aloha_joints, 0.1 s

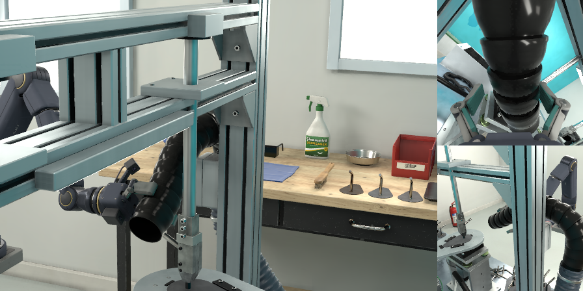R joints -22 23 -38 129 -6 -65 -35, 643 -81 1214, 99 -10 10, -15 -61 78, 96. Camera 1202 -1294 1660, -34 91 -23, 94 35 2
[-0.387, 0.400, -0.655, 2.247, -0.104, -1.132, -0.606, 1.00]

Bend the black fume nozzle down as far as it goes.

[-0.390, 0.408, -0.646, 2.254, -0.096, -1.133, -0.598, 1.00]
